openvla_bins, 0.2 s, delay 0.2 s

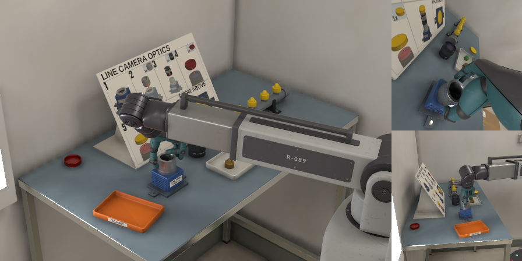R -78 79 1810, -1 86 51, 76 -32 56, 65, tips 15 7 122, 24 87 123, 6 87 123, -8 31 74, -19 32 68. Camera 1079, 1 -86 -51

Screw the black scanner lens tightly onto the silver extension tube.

127 124 126 128 126 127 181 128 128 128 128 128 128 128 128 128 128 128 128 128 128 128
